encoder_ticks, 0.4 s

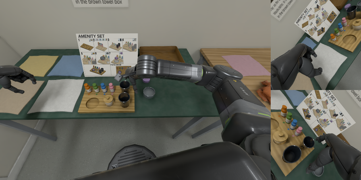R joints 69 37 -73 121 43 -86 65, 440 -72 156, 0 1 -100, 97 23 0, 96, tips 15 -12 123, 24 105 124, 7 106 126, -10 40 66, -21 39 59. L joints 38 64 -12 96 83 -83 -20, 467 409 223, 0 0 -100, -82 57 0, 27, tips 15 -18 124, 16 -76 125, 6 -43 74, -10 -40 66, -21 -39 60. Torso joints 330. Base. Head -12 52. Camera 73 -13 593, 59 -13 -80, -21 -98 1
2838,2465,1214,3424,2538,1074,2788,96,15,-12,123,24,105,124,7,106,126,-10,40,66,-21,39,59,2478,2775,1911,3135,2994,1102,1817,27,15,-18,124,16,-76,125,6,-43,74,-10,-40,66,-21,-39,60,330,0,0,2048,1911,2640

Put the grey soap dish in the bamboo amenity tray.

2804,2606,1228,3441,2535,1132,2779,96,15,-12,123,24,105,125,7,106,126,-10,40,66,-21,40,59,2478,2775,1912,3134,2994,1102,1816,27,15,-18,124,16,-76,125,6,-43,74,-10,-40,66,-21,-39,60,330,0,0,2048,1912,2640
